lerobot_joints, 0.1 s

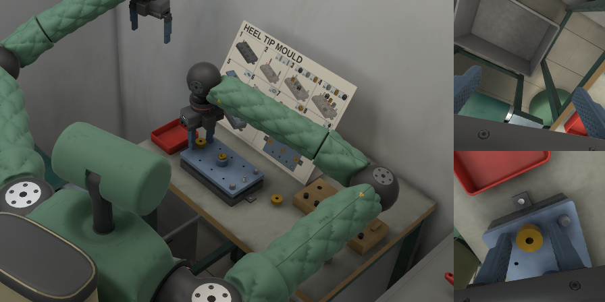R joints 90 17 -75 112 -85 103 -150, 590 128 69, -1 1 -100, 92 -40 -1, 45. L joints 94 57 -68 90 92 -115 35, 797 453 190, 0 0 -100, 0 -100 0, 110. Torso joints 452. Camera -594 -631 1283, 65 37 -66, 54 -84 6
{"right_j1.pos": 90.0, "right_j2.pos": 16.6, "right_j3.pos": -75.1, "right_j4.pos": 112.4, "right_j5.pos": -84.5, "right_j6.pos": 103.2, "right_j7.pos": -149.9, "right_grip.pos": 41, "left_j1.pos": 94.4, "left_j2.pos": 56.6, "left_j3.pos": -68.0, "left_j4.pos": 90.3, "left_j5.pos": 92.4, "left_j6.pos": -115.3, "left_j7.pos": 34.6, "left_grip.pos": 100, "t1.pos": 451.8}

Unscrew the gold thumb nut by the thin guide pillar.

{"right_j1.pos": 90.4, "right_j2.pos": 16.7, "right_j3.pos": -75.5, "right_j4.pos": 112.4, "right_j5.pos": -84.3, "right_j6.pos": 102.9, "right_j7.pos": -137.6, "right_grip.pos": 41, "left_j1.pos": 94.4, "left_j2.pos": 56.6, "left_j3.pos": -68.0, "left_j4.pos": 90.3, "left_j5.pos": 92.4, "left_j6.pos": -115.3, "left_j7.pos": 34.6, "left_grip.pos": 100, "t1.pos": 451.9}
